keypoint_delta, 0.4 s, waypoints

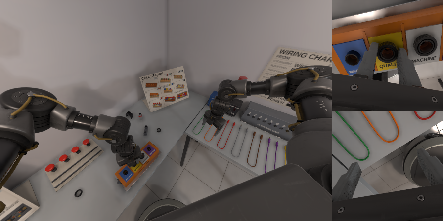R 275 588 422, 0 100 0, 52 0 -85, 89. L -176 633 229, 0 100 0, 90 0 43, 31. Base. Camera 1459, 0 71 70, 100 0 0

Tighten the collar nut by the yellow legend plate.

R500500500 L499500499473500468529500529 B500500500
